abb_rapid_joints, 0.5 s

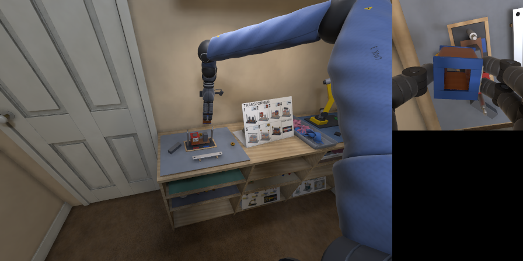R joints 125 31 -127 93 -72 28 -19, 834 -243 221, 1 -1 -100, -97 25 -1, 50, tips 0 -36 176, 15 36 178, -15 36 178. Torso joints 598. Camera 142 -23 629, 79 -17 -59, -21 -98 0
MoveAbsJ [125.3,31.1,-126.6,93.3,-72.0,27.8,-18.6], vmax, fine, tool0;
g_MoveTo 50.1;
Set_thumb [0.0,-36.3,176.1];
Set_index [15.2,36.3,177.8];
Set_middle [-15.2,36.4,177.8];
Set_torso [597.7];

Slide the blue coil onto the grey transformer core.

MoveAbsJ [123.5,32.4,-127.6,100.1,-67.4,23.8,-26.0], vmax, fine, tool0;
g_MoveTo 35.6;
Set_thumb [0.0,-11.7,168.3];
Set_index [15.2,16.4,172.8];
Set_middle [-15.2,16.4,172.9];
Set_torso [599.3];
